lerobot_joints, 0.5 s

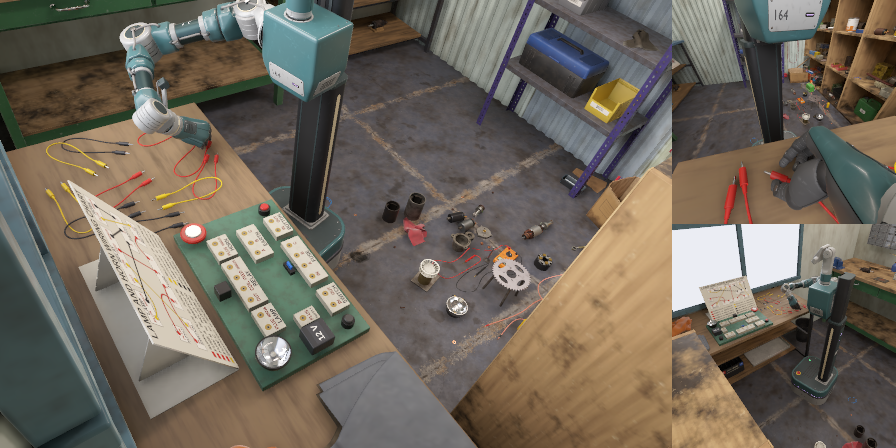R joints 65 43 -80 105 115 -105 -56, 317 -136 797, -39 -44 -81, -69 72 -5, 10, tips 15 29 124, 15 64 125, 6 44 75, -10 40 66, -21 39 60. Torso joints 580. Base. Camera 1071 848 1791, -58 -34 -74, -63 77 14
{"j1.pos": 65.4, "j2.pos": 43.3, "j3.pos": -80.4, "j4.pos": 104.7, "j5.pos": 115.2, "j6.pos": -104.8, "j7.pos": -55.5, "grip.pos": 10, "thumb_x.pos": 14.8, "thumb_y.pos": 29.2, "thumb_z.pos": 124.4, "index_x.pos": 15.1, "index_y.pos": 63.6, "index_z.pos": 125.5, "middle_x.pos": 6.5, "middle_y.pos": 43.8, "middle_z.pos": 74.5, "ring_x.pos": -9.7, "ring_y.pos": 39.9, "ring_z.pos": 65.9, "little_x.pos": -21.1, "little_y.pos": 39.1, "little_z.pos": 59.7, "t1.pos": 580.2, "forward.pos": 0.0, "left.pos": 0.0, "turn_left.pos": 0.0}

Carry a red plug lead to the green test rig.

{"j1.pos": 65.1, "j2.pos": 43.2, "j3.pos": -80.4, "j4.pos": 104.5, "j5.pos": 114.9, "j6.pos": -104.7, "j7.pos": -55.8, "grip.pos": 10, "thumb_x.pos": 14.8, "thumb_y.pos": 28.9, "thumb_z.pos": 124.4, "index_x.pos": 14.9, "index_y.pos": 64.0, "index_z.pos": 125.5, "middle_x.pos": 6.4, "middle_y.pos": 43.7, "middle_z.pos": 74.5, "ring_x.pos": -9.5, "ring_y.pos": 40.0, "ring_z.pos": 66.0, "little_x.pos": -20.9, "little_y.pos": 39.1, "little_z.pos": 59.9, "t1.pos": 580.2, "forward.pos": 0.0, "left.pos": 0.0, "turn_left.pos": 0.0}
